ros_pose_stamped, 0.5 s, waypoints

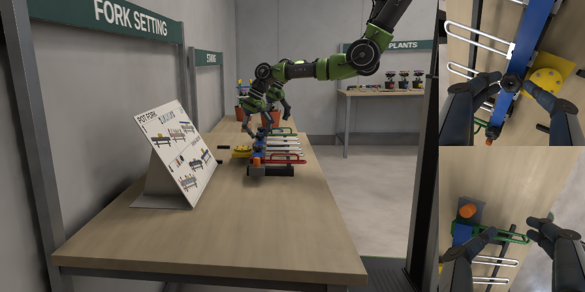R 525 -204 131, -16 -8 -98, -88 -44 17, 46, tips 0 -32 145, 12 31 147, -12 31 147. L 603 63 116, -17 -6 -98, 96 23 -18, 34, tips 0 26 145, 12 -24 146, -12 -25 147. Base. Camera 533 1370 396, 17 -95 -24, -99 -17 -4
right_pose: {position: {x: 0.5254, y: -0.2038, z: 0.1313}, orientation: {x: 0.846, y: -0.525, z: -0.046, w: 0.074}}
right_gripper: {position: 0.0460}
right_thumb: {thumb_x: 0.0000, thumb_y: -0.0320, thumb_z: 0.1454}
right_index: {index_x: 0.0115, index_y: 0.0311, index_z: 0.1469}
right_middle: {middle_x: -0.0115, middle_y: 0.0310, middle_z: 0.1468}
left_pose: {position: {x: 0.6034, y: 0.0627, z: 0.1162}, orientation: {x: -0.617, y: -0.782, z: 0.078, w: 0.048}}
left_gripper: {position: 0.0340}
left_thumb: {thumb_x: 0.0000, thumb_y: 0.0263, thumb_z: 0.1448}
left_index: {index_x: 0.0115, index_y: -0.0240, index_z: 0.1463}
left_middle: {middle_x: -0.0115, middle_y: -0.0255, middle_z: 0.1468}
base: {forward: 0.0000, left: 0.0000, turn_left: 0.000}

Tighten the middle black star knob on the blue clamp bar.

right_pose: {position: {x: 0.5258, y: -0.2038, z: 0.1311}, orientation: {x: 0.846, y: -0.525, z: -0.046, w: 0.074}}
right_gripper: {position: 0.0455}
right_thumb: {thumb_x: 0.0000, thumb_y: -0.0316, thumb_z: 0.1462}
right_index: {index_x: 0.0115, index_y: 0.0310, index_z: 0.1470}
right_middle: {middle_x: -0.0115, middle_y: 0.0305, middle_z: 0.1468}
left_pose: {position: {x: 0.6014, y: 0.0657, z: 0.1170}, orientation: {x: -0.026, y: -0.996, z: 0.087, w: 0.003}}
left_gripper: {position: 0.0456}
left_thumb: {thumb_x: 0.0000, thumb_y: 0.0316, thumb_z: 0.1458}
left_index: {index_x: 0.0115, index_y: -0.0303, index_z: 0.1463}
left_middle: {middle_x: -0.0115, middle_y: -0.0310, middle_z: 0.1468}
